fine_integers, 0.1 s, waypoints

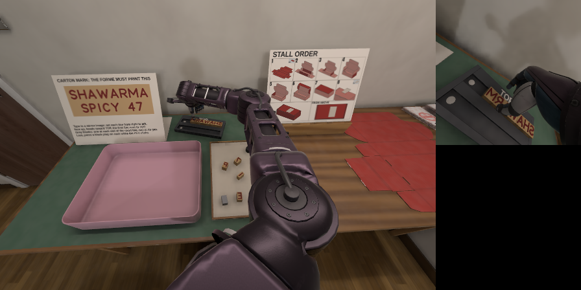R 583 -443 71, -1 -1 -100, 54 -84 1, 24, tips 13 14 105, 12 65 106, 5 36 62, -9 34 54, -19 34 48. Base. Head -49 49. Camera 103 -62 523, 43 -50 -75, -76 -65 0
58277,-44307,7123,30054,8840,-146,2390,1287,1426,10451,1233,6506,10557,489,3645,6154,-880,3389,5368,-1862,3363,4809,0,0,0,-8596,8488

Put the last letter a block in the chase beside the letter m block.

53689,-45516,7353,28879,11937,-615,2331,1287,1437,10453,1229,6541,10559,524,3655,6120,-882,3402,5536,-1763,3366,4907,9,18,3,-8578,8488
